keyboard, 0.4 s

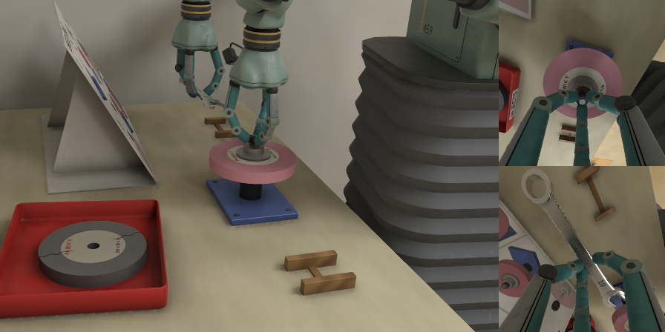R -91 369 1227, 0 100 0, 75 0 -66, 9, tips 0 -5 145, 24 12 146, -5 3 145. L 32 365 974, 0 100 -1, 43 1 90, 14, tips 0 16 146, 13 -7 146, -12 -7 146. Base. Camera 493, 3 40 92, 100 -6 0

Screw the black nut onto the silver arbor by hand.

R> z6 L> a1 e46 x13
